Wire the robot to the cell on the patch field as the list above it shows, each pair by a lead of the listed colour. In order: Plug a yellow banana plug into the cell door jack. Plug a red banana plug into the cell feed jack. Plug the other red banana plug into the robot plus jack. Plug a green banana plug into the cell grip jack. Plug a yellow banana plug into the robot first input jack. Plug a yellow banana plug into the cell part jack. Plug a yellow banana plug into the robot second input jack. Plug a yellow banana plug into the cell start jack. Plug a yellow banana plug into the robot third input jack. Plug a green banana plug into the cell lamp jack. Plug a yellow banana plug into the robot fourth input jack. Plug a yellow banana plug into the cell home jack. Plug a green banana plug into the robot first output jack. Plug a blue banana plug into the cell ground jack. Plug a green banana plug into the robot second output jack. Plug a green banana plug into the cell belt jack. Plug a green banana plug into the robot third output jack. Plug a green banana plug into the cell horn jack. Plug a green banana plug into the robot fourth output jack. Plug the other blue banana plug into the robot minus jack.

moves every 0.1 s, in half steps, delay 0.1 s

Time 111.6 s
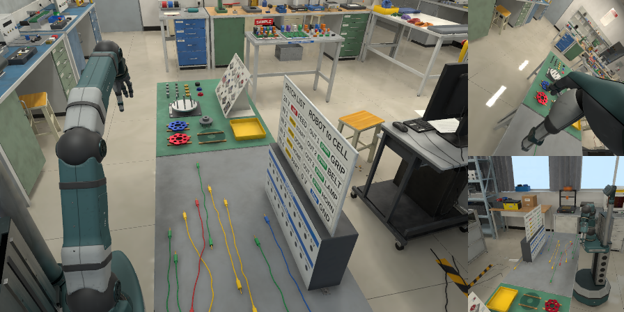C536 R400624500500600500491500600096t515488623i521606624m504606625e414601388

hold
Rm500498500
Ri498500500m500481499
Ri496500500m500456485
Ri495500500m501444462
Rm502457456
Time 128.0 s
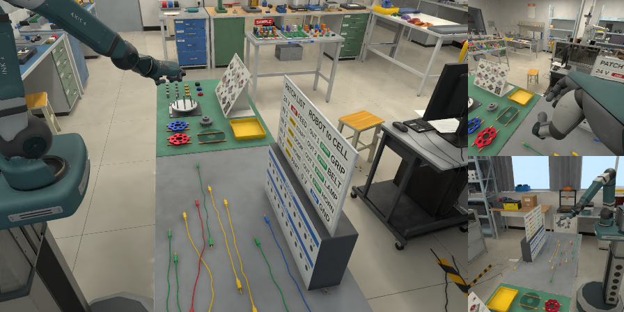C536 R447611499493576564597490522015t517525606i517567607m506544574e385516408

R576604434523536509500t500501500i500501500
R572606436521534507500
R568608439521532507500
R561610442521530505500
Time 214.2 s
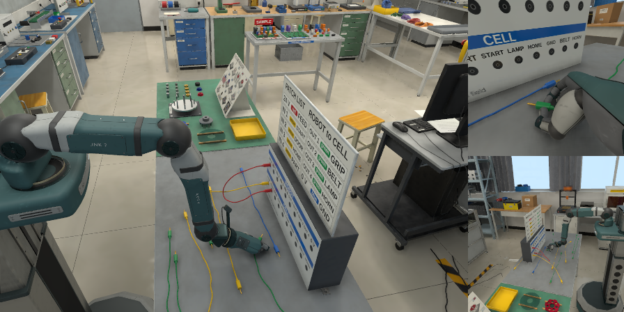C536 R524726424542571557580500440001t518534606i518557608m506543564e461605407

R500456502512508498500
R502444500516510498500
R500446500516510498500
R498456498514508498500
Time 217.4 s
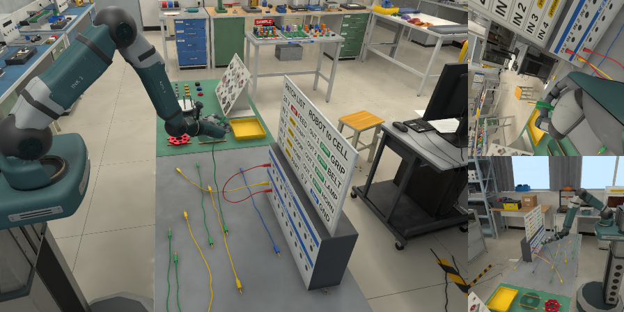C536 R489644516528499596571567480002t518534606i518557608m506544563e424548446

R502430622520496515500
R501434615518496513500
R500442607516496513500
R498446599513494510500
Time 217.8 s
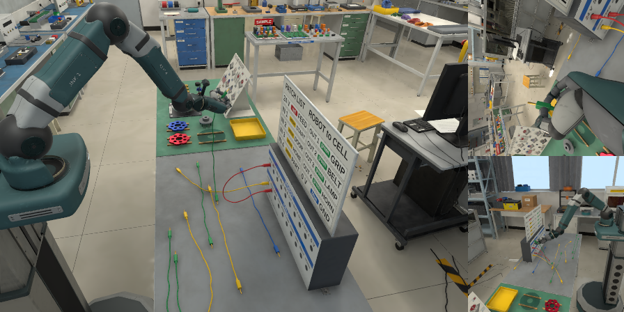C536 R489629540525488596565576493002t518534606i518557608m506544563e419548450

R497450590509494507500
R495452578504494503500
R494456568502494500500
R498460540
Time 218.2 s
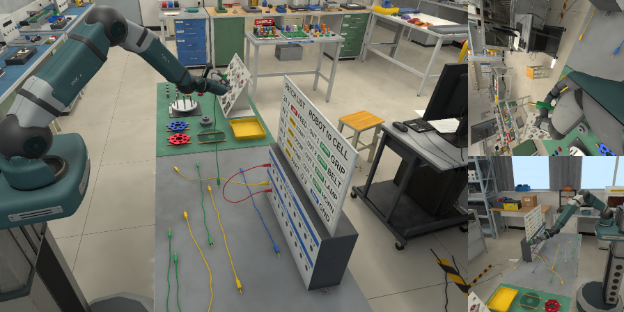C536 R488619558522484596561579499002t518534606i518557608m506544563e417551454

R505470509500500500500
R508490459500504500500
R510512417500508500500
R513522395500512500500
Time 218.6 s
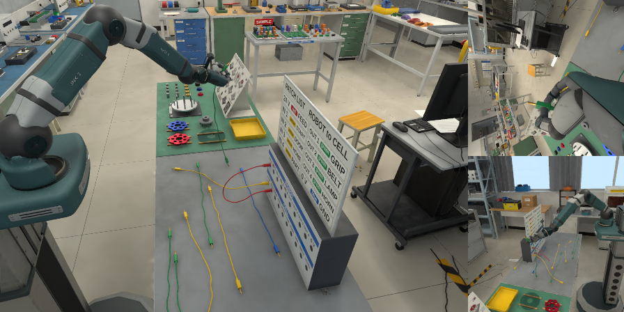C536 R489615556523483596561579499002t518534606i518557608m506544563e416547451

R518524391500512500500
R518526391498512502500
R518534393495512503500
R515556399487512506500
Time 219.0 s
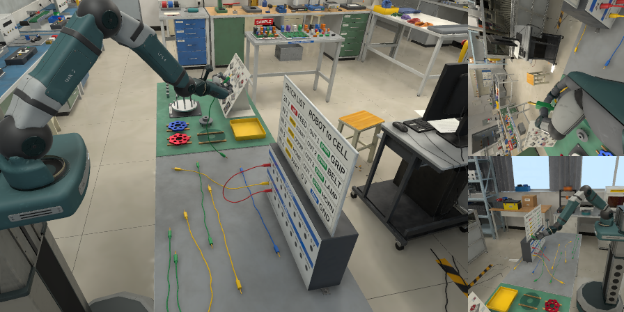C536 R493620535531485594560579493002t518534606i518557608m506544563e418541444

R514580407480510511500
R514596417474508514500
R515602423473506516500
R517604424473506516500
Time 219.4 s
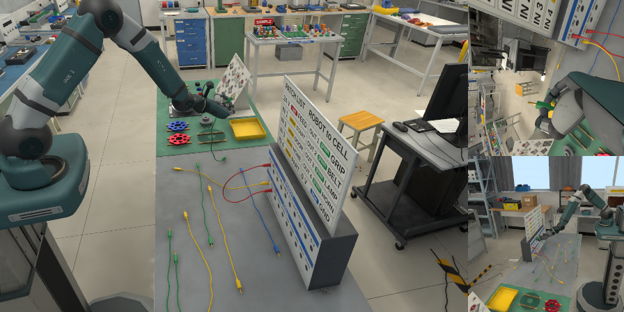C536 R495637517538501593553581477002t518534606i518557608m506544563e423543441

R522600420473508516500
R525594413475508517500
R524588404478510515500
R523582398480510513500
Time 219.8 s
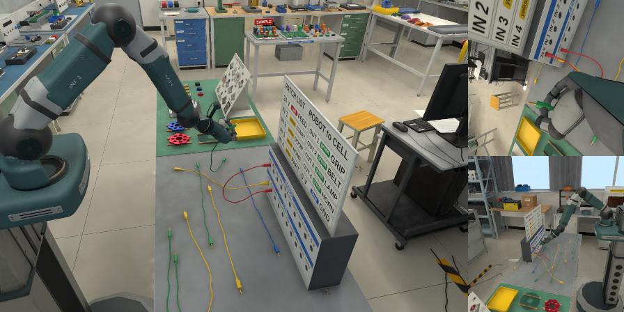C536 R500658500542521588543581461002t518534606i518557608m506544563e430549439

R525578397480510513500
R530578395482512514500
R535576398484512514500
R539574399484512514500
